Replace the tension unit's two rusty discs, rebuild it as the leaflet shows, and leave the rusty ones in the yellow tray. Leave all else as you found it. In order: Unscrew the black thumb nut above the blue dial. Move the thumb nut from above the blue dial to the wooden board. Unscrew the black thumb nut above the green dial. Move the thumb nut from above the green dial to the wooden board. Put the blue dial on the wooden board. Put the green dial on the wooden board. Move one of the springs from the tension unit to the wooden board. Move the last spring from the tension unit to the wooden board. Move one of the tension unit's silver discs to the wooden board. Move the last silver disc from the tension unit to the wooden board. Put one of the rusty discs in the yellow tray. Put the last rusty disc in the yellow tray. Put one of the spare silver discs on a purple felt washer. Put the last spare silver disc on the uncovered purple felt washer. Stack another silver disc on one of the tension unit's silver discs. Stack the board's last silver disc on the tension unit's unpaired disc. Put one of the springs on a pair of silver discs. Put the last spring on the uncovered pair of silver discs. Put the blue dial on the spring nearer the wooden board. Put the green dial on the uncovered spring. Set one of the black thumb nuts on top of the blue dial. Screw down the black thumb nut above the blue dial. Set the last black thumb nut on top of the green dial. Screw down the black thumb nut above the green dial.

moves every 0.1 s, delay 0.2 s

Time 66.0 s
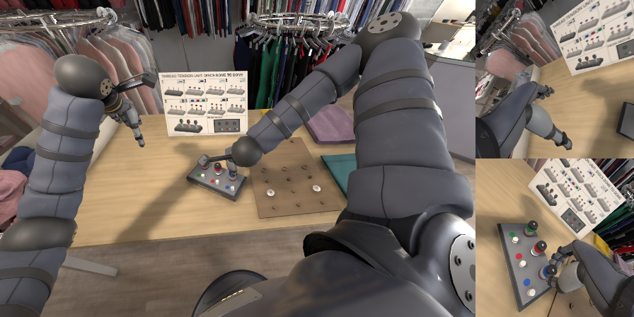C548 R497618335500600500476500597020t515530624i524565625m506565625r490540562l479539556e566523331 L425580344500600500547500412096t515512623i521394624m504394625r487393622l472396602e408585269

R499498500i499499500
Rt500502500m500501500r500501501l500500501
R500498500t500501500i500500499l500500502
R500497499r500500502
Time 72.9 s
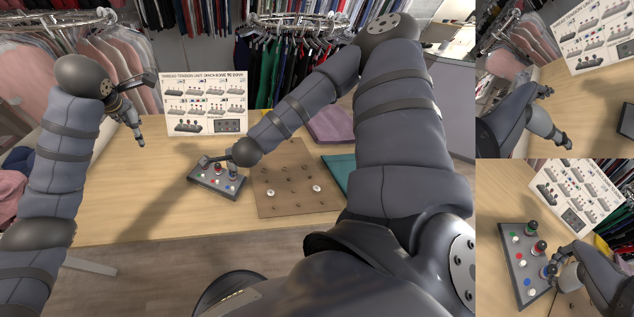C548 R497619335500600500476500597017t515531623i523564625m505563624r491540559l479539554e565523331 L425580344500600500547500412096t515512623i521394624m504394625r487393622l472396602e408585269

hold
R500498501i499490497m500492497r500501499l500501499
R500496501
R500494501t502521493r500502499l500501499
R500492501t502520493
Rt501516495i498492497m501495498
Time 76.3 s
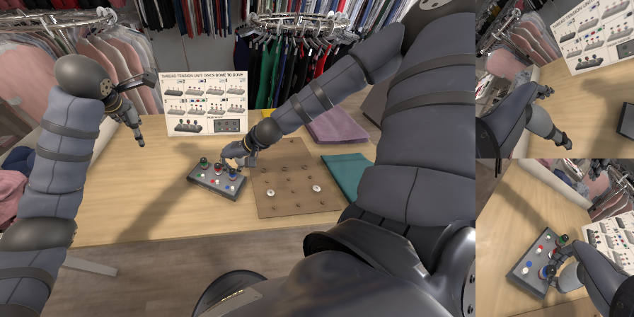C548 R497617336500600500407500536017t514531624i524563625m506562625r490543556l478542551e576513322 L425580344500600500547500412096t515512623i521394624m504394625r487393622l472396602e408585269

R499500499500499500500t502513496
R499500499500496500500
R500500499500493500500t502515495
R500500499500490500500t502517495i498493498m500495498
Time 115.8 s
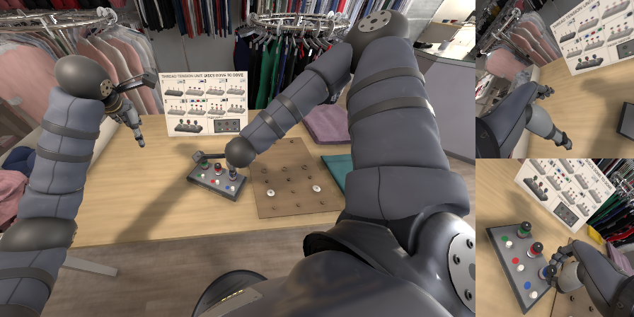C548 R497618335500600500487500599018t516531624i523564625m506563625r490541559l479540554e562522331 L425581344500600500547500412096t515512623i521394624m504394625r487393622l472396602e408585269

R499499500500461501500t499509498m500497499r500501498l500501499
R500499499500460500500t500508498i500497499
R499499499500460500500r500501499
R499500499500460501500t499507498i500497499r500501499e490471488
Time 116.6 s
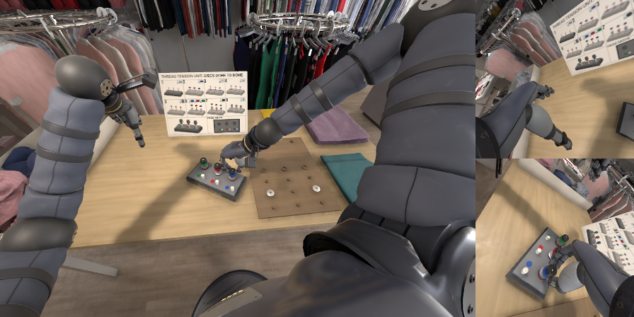C548 R497618336500600500405500530018t515530624i524564625m506563625r490543556l478542551e574512322 L425581344500600500547500412096t515512623i521394624m504394625r487393622l472396602e408585269

R499499500499484501500t501510497e488496500
R499500499499482500500e494502503
R499500499500473499500t500509497e495507506
R499500499500464500500t500509497i499497499e497513511
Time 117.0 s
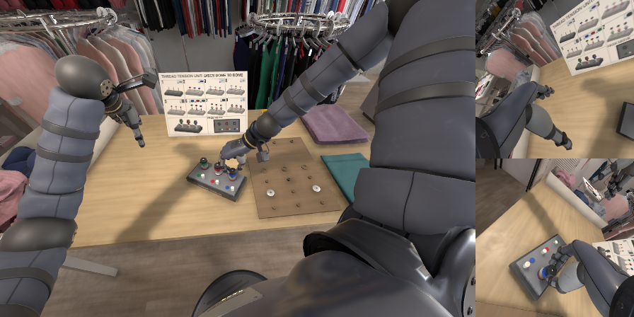C548 R497617336499600500400499504018t515530624i524564625m506563625r490543556l478542551e566506321 L425581344500600500547500412096t515512623i521394624m504394625r487393622l472396602e408585269

R499500499500461500500t500511497m501496498e501521514
R500500499500460500500t500512497i499496499e503527516
R500499499499460500500t501514496i499495499m500495498e502531517
R500499499499462500500t501514496e495527516
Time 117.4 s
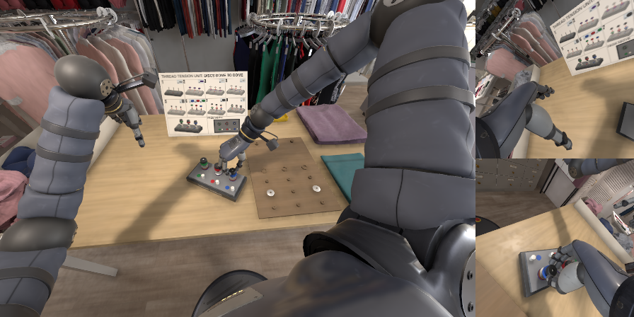C548 R497618335500600500411500455018t515530624i523563625m506563625r490543556l478542551e565512325 L425581344500600500547500412096t515512623i521394624m504394625r487393622l472396602e408585269

R500499499500464500500e489522513
R500499498500468499500t501512497e486517510
R500499498500476499500t501511497
R500500498500484500500i500496499
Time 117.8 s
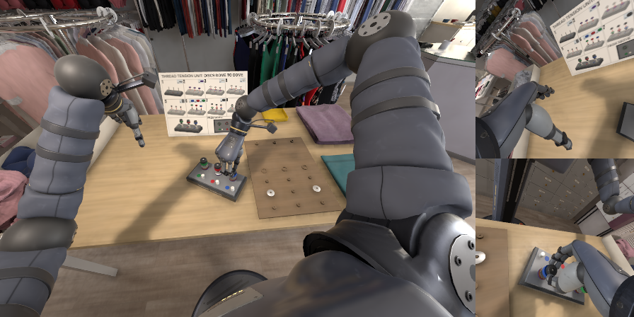C548 R497617336499600500451500413017t515531624i523564625m506563625r490543556l478542551e563523331 L425581343500600500547500412096t515512623i521394624m504394625r487393622l472396602e408585269

R501499498500492500500t501510497m500496498
R501499499i499497499
Rt500509497
Ri499497499
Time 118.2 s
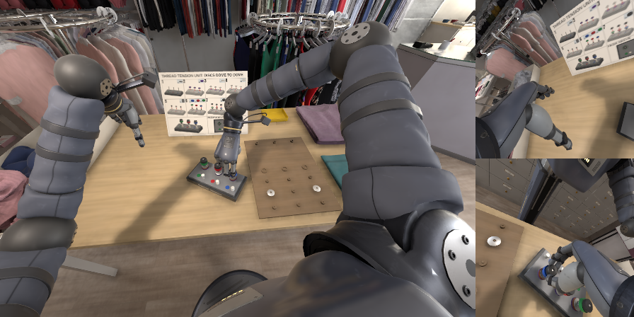C548 R497617336500600500475500403018t515530624i524563625m506563625r490543556l478542551e558526333 L425581343500600500547500412096t515512623i521394624m504394625r487393622l472396602e408585269

Rt500506498i500498499m500497499
Rt500502500i500499500m500499500
Rt500499500i500501500m500501500
Rt501498500i500503500m500503500
Rt501497500i500504500m500504500
Rt501495500i500505500m500506500r500500501l500500501
Ri500504500r500500503l500498503
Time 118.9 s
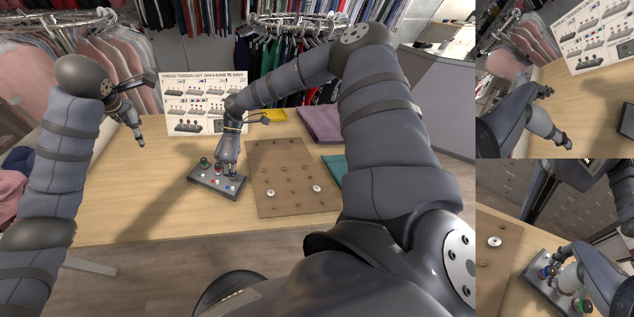C548 R497617335500600500475500403022t514528624i523565625m505565625r490543556l478542551e558526333 L425580344500600500547500412096t515512623i521394624m504394625r487393622l472396602e408585269

Rt500497500m501503500r500499504l501497504
Ri500502500r500498506l500499504
R499501499r500499504l500500503
R499501499500502500500r499501503l500500503
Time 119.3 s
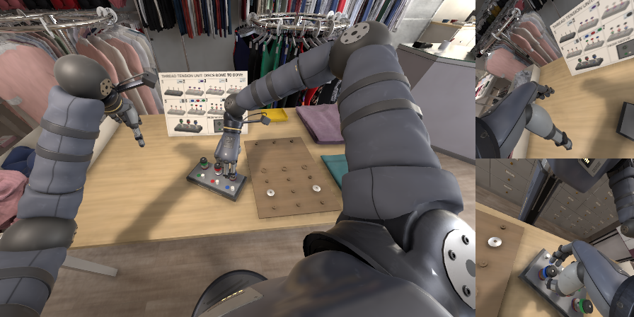C548 R497617335500600500475500403032t515523624i523570625m506571625r490542559l478540554e558526333 L425580344500600500547500412096t515512623i521394624m504394625r487393622l472396602e408585269

R500501499500510500500r500500502
R501501500500520500500t500499500r500500502l500500502
R501500500500531500500
R500499501500540501500r500499501l501500501
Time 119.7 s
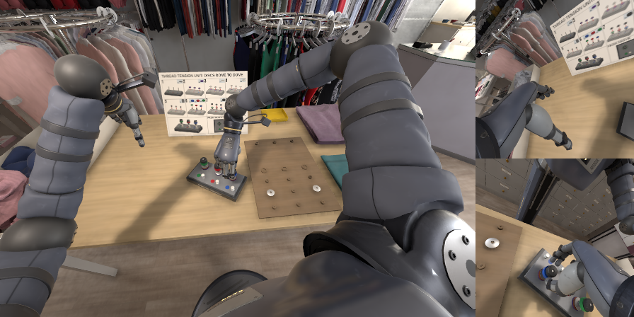C548 R497618335500600500469500405033t515523624i523571625m506571625r490542563l478540558e560526333 L425581344500600500547500412096t515512623i521394624m504394625r487393622l472396602e408585269

R500500500500546501500r500499501
R500500500500549500500r500499501
R500499499500550500500l500499500
R500499499501550500500
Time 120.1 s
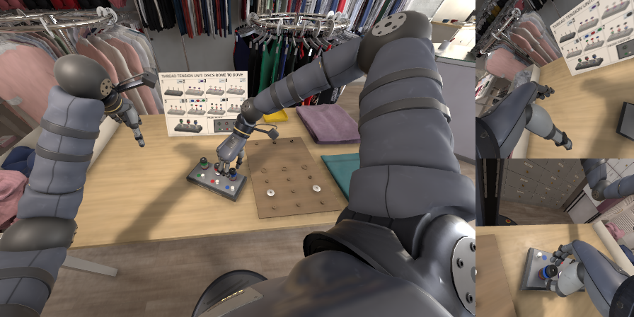C548 R497618335500600500422500438034t515522624i523571625m506571625r490541565l479540559e570522329 L425580344500600500547500412096t515512623i521394624m504394625r487393622l472396602e408585269

R499499499501550500500
R499499500500547500500
R499499501501538500500e482484494
R500500501501529500500e490494499
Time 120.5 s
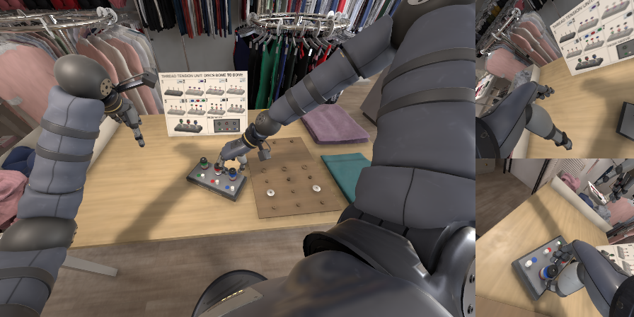C548 R497618335500600499400500510034t515522624i523571625m506571625r490540566l479539559e570509322 L425580344500600500547500412096t515512623i521394624m504394625r487393622l472396602e408585269

R501500501500526500500e495500502
R500500501500529500500e498507506
R498500500501538500500e500520514
R499500500500545499500e498531521
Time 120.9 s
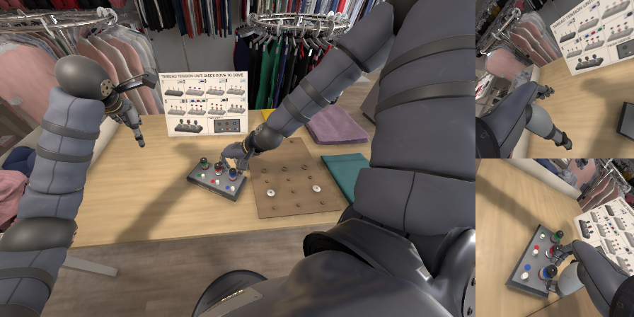C548 R497618335499600499418500557034t515522624i523571625m506571625r490540566l479539559e566506320 L425581344500600500547500412096t515512623i521394624m504394625r487393622l472396602e408585269

R501500500500546499500e492536524
R501500500500540499500e488535522
R500500500500530500500e485524514
R499500500501520500500e485510507
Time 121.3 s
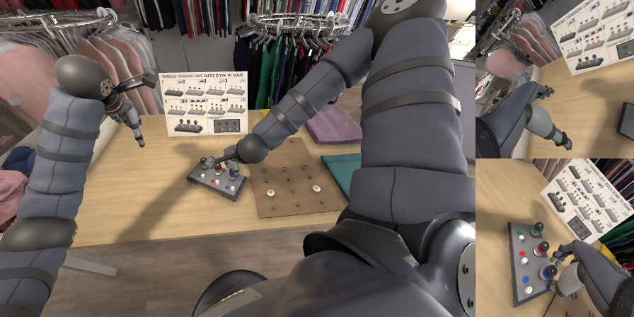C548 R497618335500600500468500595034t515522624i523571625m507571625r490540566l479539559e564517328 L425581344500600500547500412096t515512623i521394624m504394625r487393622l472396602e408585269

R499500499501509500500
R499500500500502500500
hold
Rt500504500i500497500m500496500
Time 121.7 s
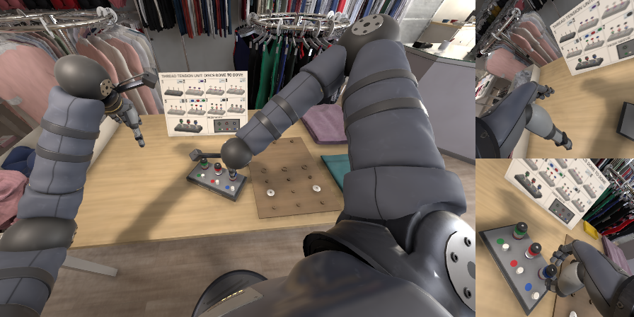C548 R497617335500600500500500600034t515522624i523571625m506571625r490540566l479539559e559524332 L425581344500600500547500412096t515512623i521394624m504394625r487393622l472396602e408585269

hold
Ri500497500
Ri500501500
Rt501506499i500498500m500497499r500500499l500501499
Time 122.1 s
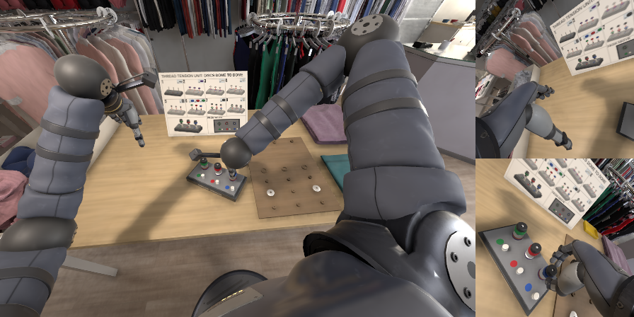C548 R497618335500600500500500600028t515525624i523569625m506568625r490540566l479539559e559524332 L425580344500600500547500412096t515512623i521394624m504394625r487393622l472396602e408585269

Rt500499500i500501500m500500501r500500501l500501500
Rt500505499i500497500m500497500r500500499l500500499
Rt501511497i499495499m500495498r500500497l500500498
Rt501510498l501500497
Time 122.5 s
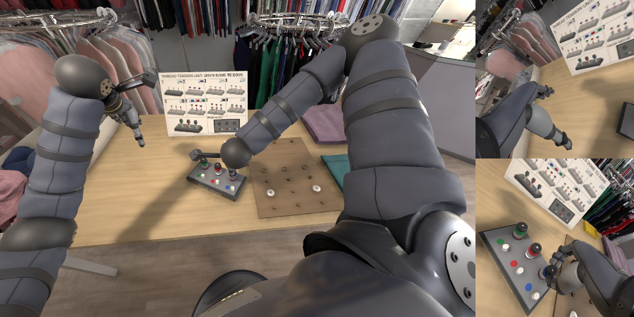C548 R497618335500600500500500600025t515527624i523568625m507566625r490540566l479540559e559524332 L425580344500600500547500412096t515512623i521394624m504394625r487393622l472396602e408585269

Rt501514497i499495499m499494498r500500497
R500499500i500496499r500500497l501501498
R500498500t501514496i500495499m499493498l500500498
R500498501500498500500t501514496i500494499m500491497r500500497l500500498
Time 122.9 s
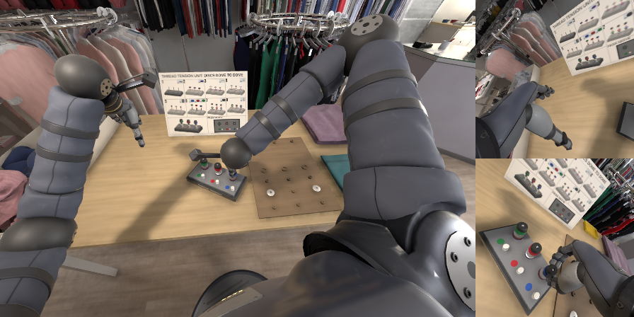C548 R497618335500600500500500600019t515531624i523564624m506564625r490540562l479540556e559524332 L425580344500600500547500412096t515512623i521394624m504394625r487393622l472396602e408585269

R501498501500492500500i499493499l500500498
R501498500500483500500t501515495r500501497l500501498
R500499500500474500500t499515495i499494498m500493497l500501498
R500499500500468500500t499513496i500495498
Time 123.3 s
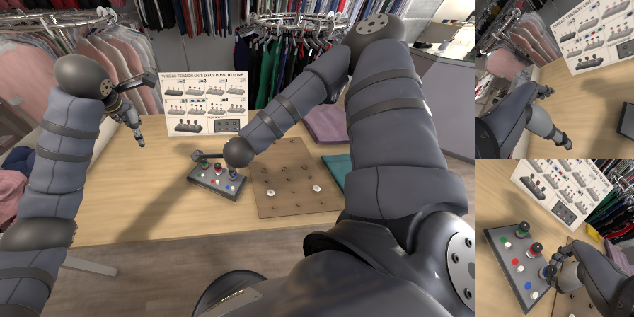C548 R497617335500600500491500600018t516531624i523564625m506563625r490540559l479540553e561523332 L425581344500600500547500412096t515512623i521394624m504394625r487393622l472396602e408585269

R501499500500463501500t499512497i500496499m500494498r499501499l500501499
R500499500500461501500l500501499
R500499500500460500500r500501499
R500499500500460500500t499511497i499496499r500502499
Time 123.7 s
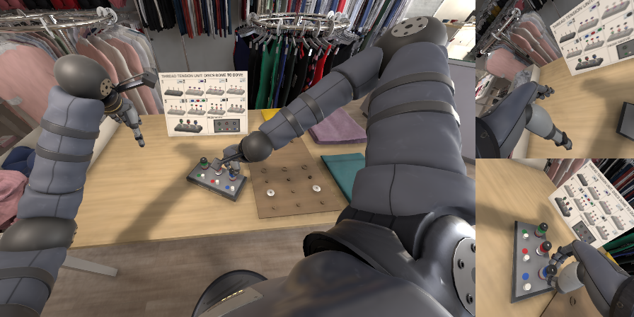C548 R497617335500600500444500583018t516531624i524564625m506564625r490541557l478541551e575524328 L425580344500600500547500412096t515512623i521394624m504394625r487393622l472396602e408585269

R499500499500460500500t499509497i499497499m500495498e489469488
R499500500500464501500t499508497
R499499500500472501500t499507498i500498499
R499498500500478500500t499510497i500497499e466476494
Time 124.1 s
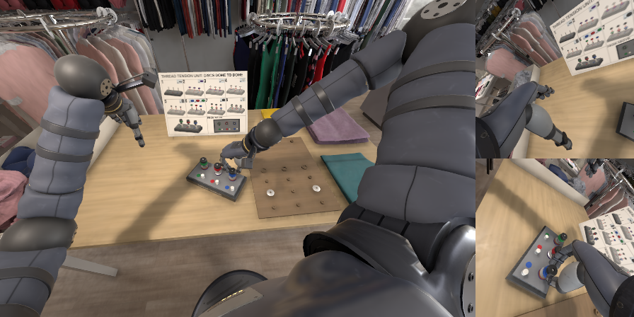C548 R497617335500600500406500535018t515530624i523564625m506564625r490543556l478542551e579517323 L425580344500600500547500412096t515512623i521394624m504394625r487393622l472396602e407585269

R499498500500480500500t500514496i500496499m500494498e479489498
R499499500499479500500t500516496m499494498e490499503
R499499499499471500500i499496499m499493498e493505506
R499499499500463500500t500514496e495512510
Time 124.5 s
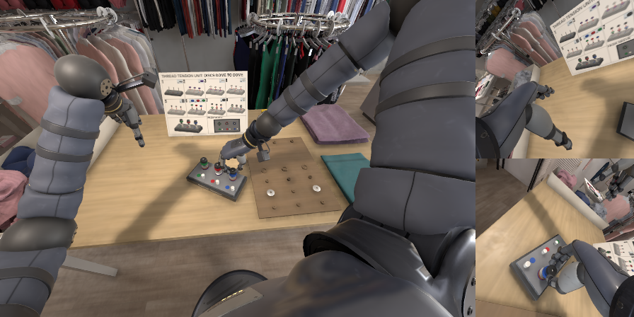C548 R497617335500600501400500501018t515530624i524563625m507563625r490543556l478542551e566506320 L425581344500600500547500412096t515512623i521394624m504394625r487393622l472396602e408585269

R498499499500461500500t500511497i499496499m500494498e499520514
R498499499499461500500t499509497i500498499m500495498e503526517
R499499499499460500500t499508498i500499500m501497498e502531518
R499499499500461500500t499507498e497531516
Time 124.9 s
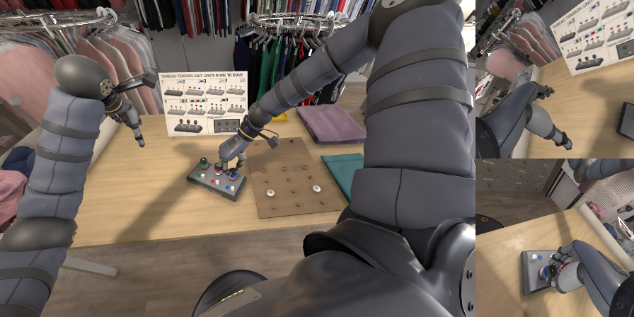C548 R497617335500600500414500449018t515530624i523563625m506563626r490543556l478542551e565511324 L425581344500600500547500412096t515512623i521394624m504394625r487393622l472396602e408585269

R499500500500464500500i500499500m500497499r500500501e487522513
R499500500500468500500l500500501e481513510
R499499499500475500500t500508498m500495499e486511507
R500499498500484500500i500498499m500495498e494510505
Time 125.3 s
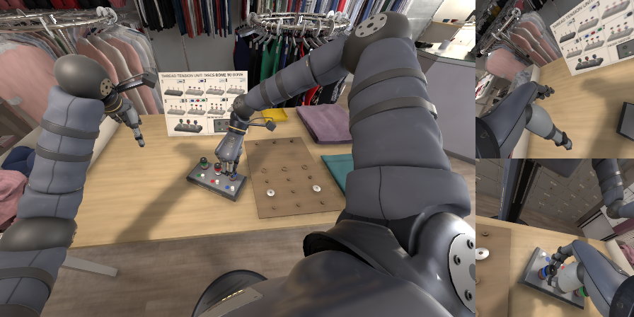C548 R497617336500600500456500410019t515530624i524564625m506564625r490543556l478542551e563523331 L425581343500600500547500412096t515512623i521394624m504394625r487393622l472396602e408585269

R500500499500493500500m500496498r500500499l501500499e498506503
R500500499500498500500
Rt499509498i499498500
Rt500512497i499497500m500495498
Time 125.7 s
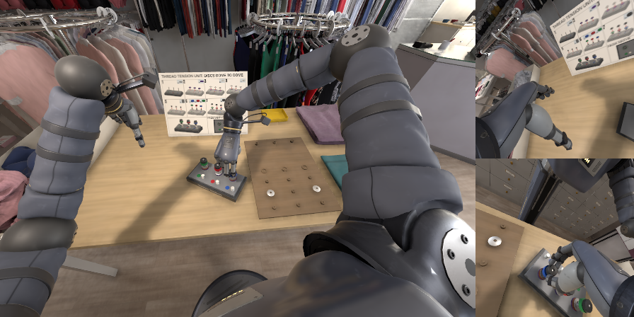C548 R497617336500600500476500403019t515530624i524563625m506563625r490543556l478542551e559527333 L425581343500600500547500412096t515512623i521394624m504394625r487393622l472396602e408585269

Rt500508498i500498500m500496499
Rt500502500i500500499m500499500
Rt500499500i500501500m500501500
Rt500497500i500503500m500503500
Rt500497500i500504500m500504500
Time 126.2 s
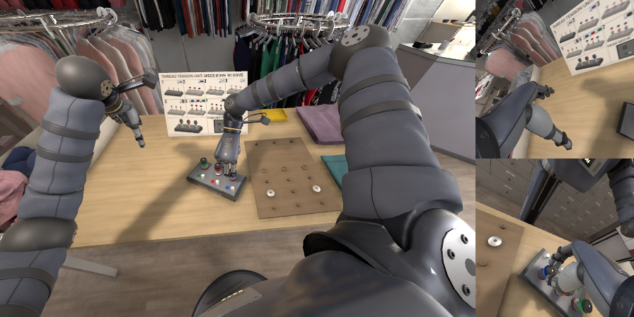C548 R497617336500600500476500403020t515529625i524564625m506564626r490543556l479542551e559527334 L425581344500600500547500412096t515512623i521394624m504394625r487393622l472396602e408585269

Rt500495500i500506500m500507500r500500501l500500501
Ri500504500r500500503l501497503
Rr500499503l501498505
Ri500501501r500498506l500499503
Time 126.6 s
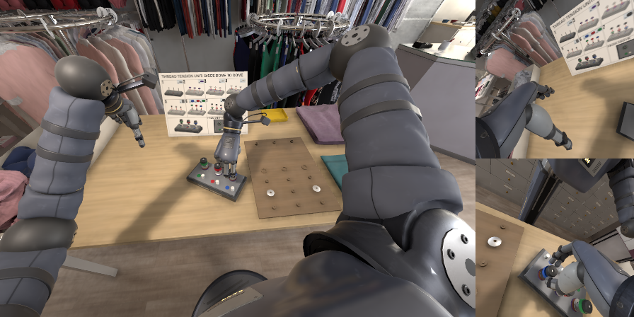C548 R497617335500600500476500403030t515524625i524569625m506570625r490543557l478542551e559527334 L425581344500600500547500412096t515512623i521394624m504394625r487393622l472396602e408585269

Rr500499504l500500502
Ri500501500r500501503l500500503
R500501499r500500502
R500502499500503500500r500500502l500500503
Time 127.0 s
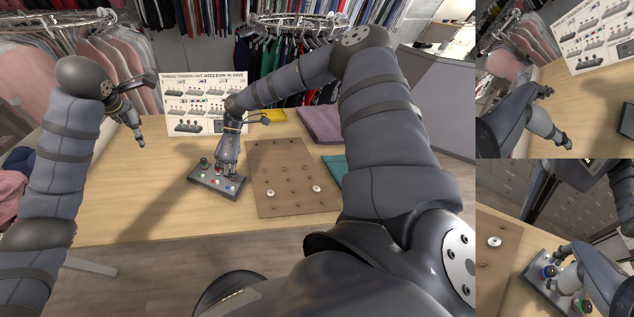C548 R497617335500600500476500403034t515523625i524571626m506572625r490541562l479540556e559527334 L425581344500600500547500412096t515512623i521394624m504394625r487393622l472396602e408585269

R500501499500510500500
R500500500500520500500r500499501
R501500500500531500500r500499501
R501500500500540500500
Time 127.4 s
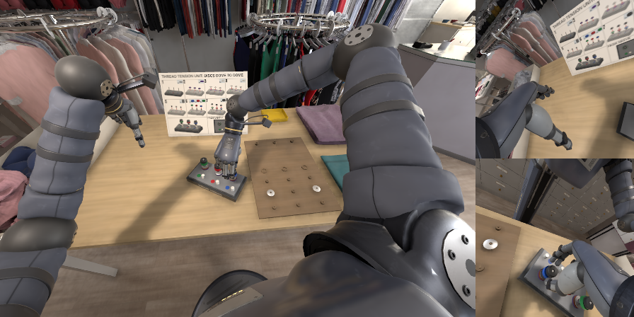C548 R497618335500600500465500406034t515523625i524571625m506572625r490541565l479539559e560527333 L425581344500600500547500412096t515512623i521394624m504394625r487393622l472396602e408585269

R500500499500546500500r500500501
R500499499500549501500
R500499500500550501500
R499499500500550500500
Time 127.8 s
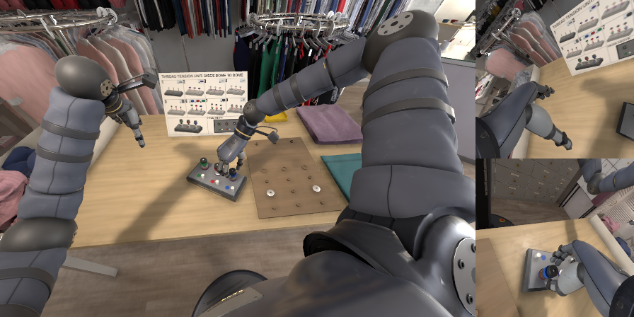C548 R497618335501600500416500446034t515523625i524571625m506572625r490540566l479540559e571522329 L425581344500600500547500412096t515512623i521394624m504394625r487393622l472396602e408585269

R498500500500550500500
R498500500501547500500
R499499501501538500500e480483492
R500500501501529500500e492495498
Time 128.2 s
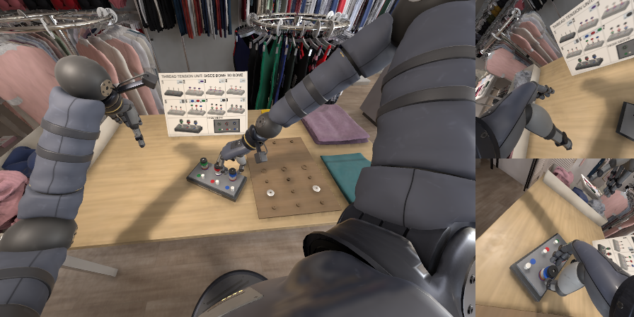C548 R496618335500600499402500519034t515522625i524571625m506572625r490541566l479540559e571510322 L425581344500600500547500412096t515512623i521394624m504394625r487393622l472396602e408585269

R502501500501525499500e497502502
R501500500500529500500e499508507
R499500500500539500500e501520515
R499500500500546500500e498532522
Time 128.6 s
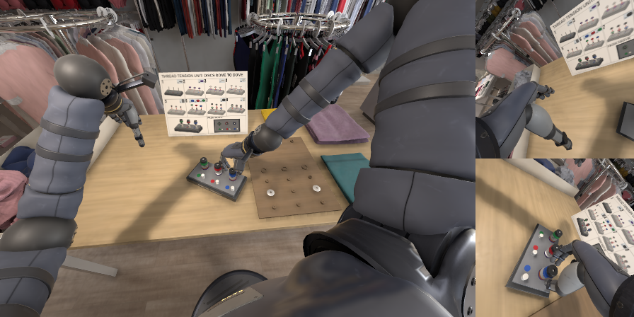C548 R497618335500600500421500561034t515522625i524571625m506572625r490541566l479540559e565506320 L425580344500600500547500412096t515512623i521394624m504394625r487393622l472396602e408585269

R500501500500546499500e492537524
R500500501500540499500e485532520
R500500500500530500500e481517512
R499499500501519500500e482505505
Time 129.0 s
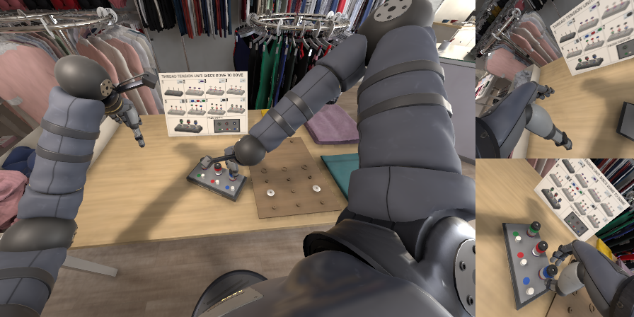C548 R497618335500600500476500597034t515522625i524571625m506572625r490541566l479540559e565518329 L425581344500600500547500412096t515512623i521394624m504394625r487393622l472396602e408585269

R499499500501509500500
R499500500
hold
Rt500504500i500496500m500495500
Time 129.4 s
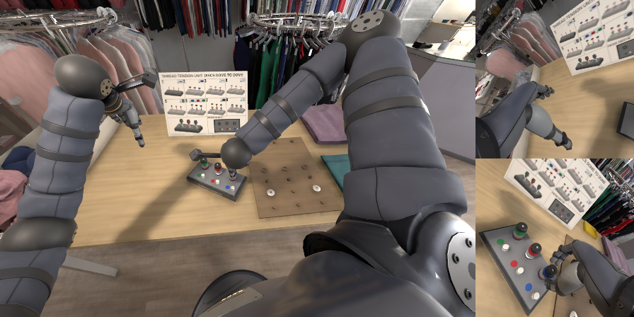C548 R497617335500600500501500600034t515522625i524571625m506572625r490541566l479540559e559522332 L425580344500600500547500412096t515512623i521394624m504394625r487393622l472396602e408585269

hold
Rt500502500i500501500m500499500
Rt500507499i500498500m500497499r500500499
Rt500504500i500496500m500496500r500499500
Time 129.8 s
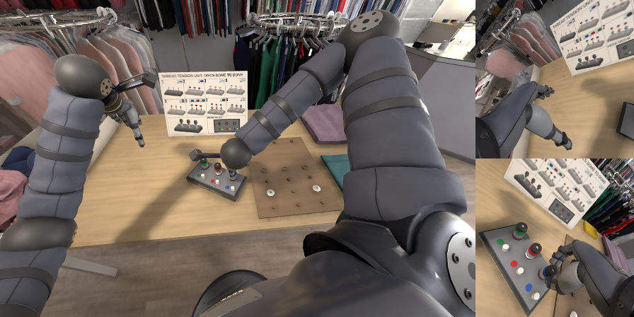C548 R497618335500600500500500600027t515526625i524568625m506567625r490541566l479540559e558522332 L425580344500600500547500412096t515512623i521394624m504394625r487393622l472396602e408585269

Rt500503500
Rt500501500i500501500m500501500
Rt500506499i500499500m500499499r500501499
Rt500507498m500498499r500500497l500500497
Ri500498499l501500497
Rt501508498i499497499m500496499r500500497
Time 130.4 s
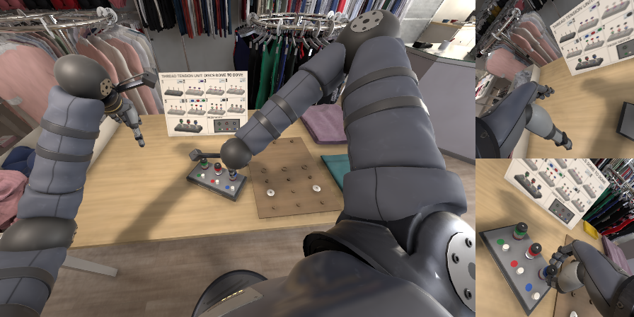C548 R497618335500600500500500600022t515529625i524566625m506565625r490540566l479540559e558522332 L425580344500600500547500412096t515512623i521394624m504394625r487393622l472396602e408585269

R500499500t501509498i499496499m500495499r500500497l501501498
R500498500500498500500t501511497i499495499r500500497l500500498
R500498500500491500500t501512497m500495498r500500497l500500498
R500499500500483500500r500500497l500500498
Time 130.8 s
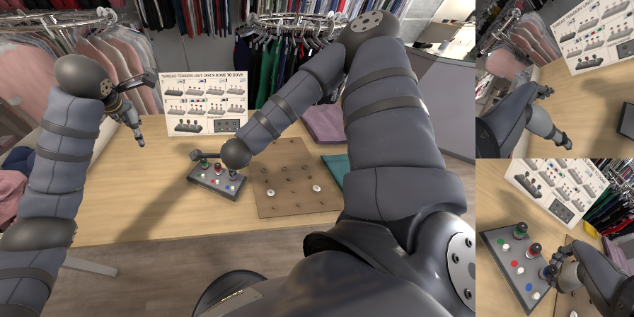C548 R497617335500600500500500600019t515530624i523565625m506564625r490540562l479540556e558522332 L425580344500600500547500412096t515512623i521394624m504394625r487393622l472396602e408585269

R500498500500475500500i500495499m499494498l500501498
R500498500500468500500t501513496r499501498l500501498
R500499500500463500500t500512497m500495498
R499499500500461500500t500510497i499496499m500496498l500501499
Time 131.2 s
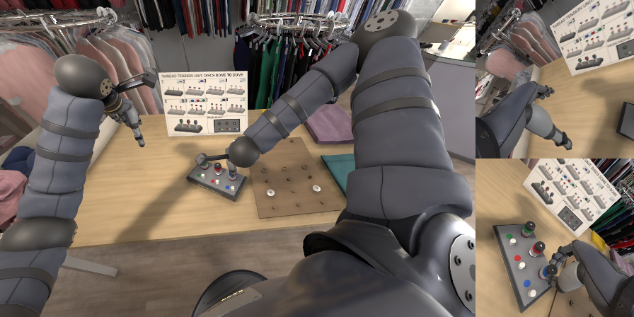C548 R497617335500600500476500597018t516531624i523565625m506563625r491540558l479540553e566522330 L425580344500600500547500412096t515512623i521394624m504394625r487393622l472396602e408585269

R499499500500460500500t499508498i499497499m500497499r500501499l500501499
R499499500500460500500t499507498m500498499
R498499499499460501500i500498499r500502499
R498499499499463501500t499507498r500502500l500500501
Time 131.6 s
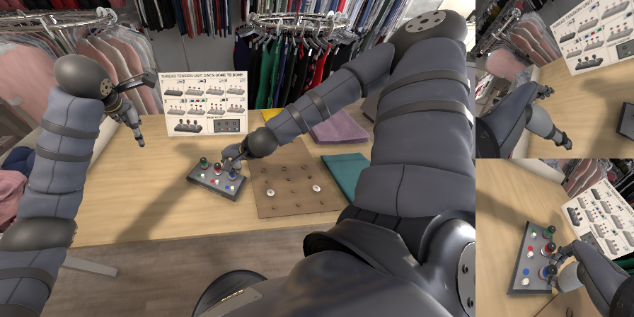C548 R496617335501600500426500568018t516530624i523565625m506563625r490541557l478542551e579521325 L425580344500600500547500412096t515512623i521394624m504394625r487393622l472396602e407585269

R499498500500472501500t500509498i500497500m500497499
R498498500500480500500t500511497m500496499
R498499499500482500500t500512497i500496499l501500499e481490499
R499499499500481500500t500510497i500497499m500498499r500500499e493500503
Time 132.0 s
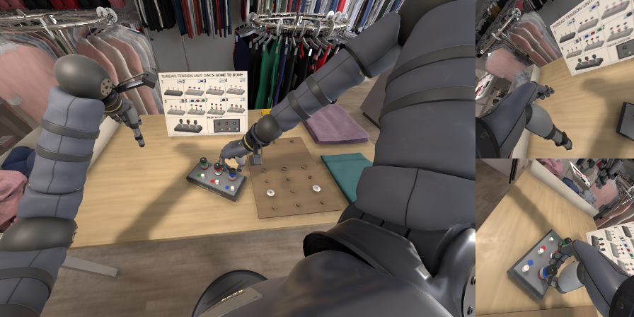C548 R497617335500600500402500521019t515530624i524564625m506563625r490543557l478542552e571508321 L425580344500600500547500412096t515512623i521394624m504394625r487393622l472396602e408585269

R499499499499474500500t499508498i500499499m500499499e495505506
R498499499499465500500t499506499i499499500m500499500r500500501l500499501e495511509
R498499499500461500500r500499502e499519513
R499499499500460500500t499508498l500499502e503526516
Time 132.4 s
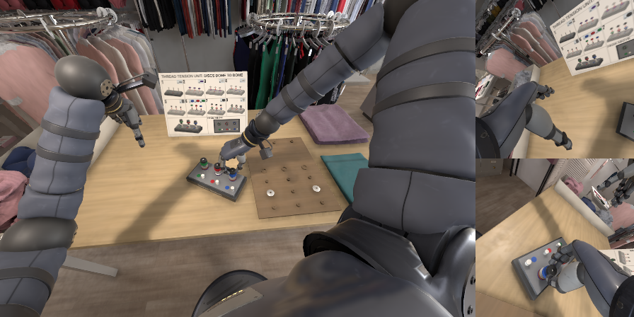C548 R497617335500600500401500488019t515530624i524564625m506563625r490543556l479542551e565507322 L425581344500600500547500412096t515512623i521394624m504394625r487393622l472396602e408585269

R499500499500460500500t499506498m500500499e503531518
R499500499500461500500t499505499i501500500r500500501l501500501e497530517
R499500499500463500500t499504499r500500502l501500502e487522513
R499500498499466500500t499505499r500499502e485519511
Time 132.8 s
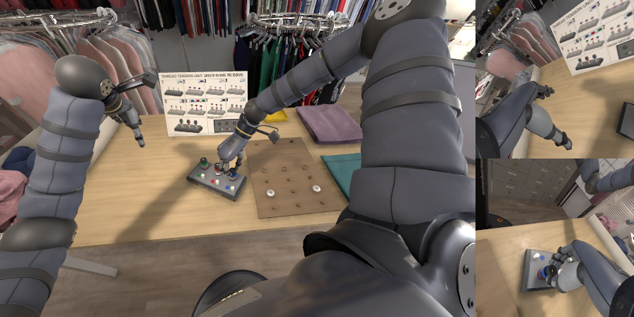C548 R497617335500600500425500433019t515529625i523564625m506563625r490542558l478541553e565517328 L425581344500600500547500412096t515512623i521394624m504394625r487393622l472396602e408585269

R499500498499473499500e486514509
R499500499500481499500t499506498i499498499e488507505
R500499499500490500500e493502502
Rm501498500
